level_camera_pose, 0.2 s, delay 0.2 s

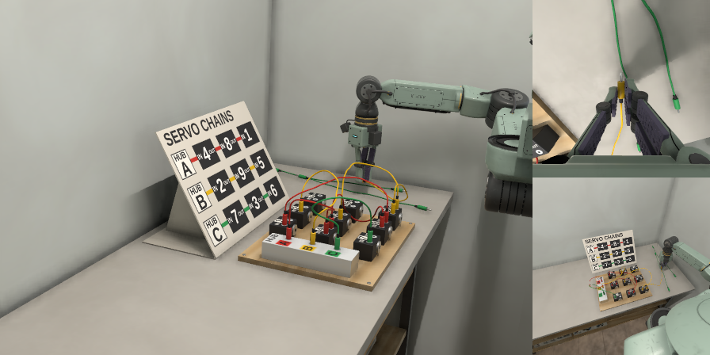R 289 546 1759, 0 100 0, 76 0 65, 10. Base. Camera 604, 1 30 95, 100 -3 0
R572636690500600500576500565010 B500500500

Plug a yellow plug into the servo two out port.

R569636686500600500556500583008
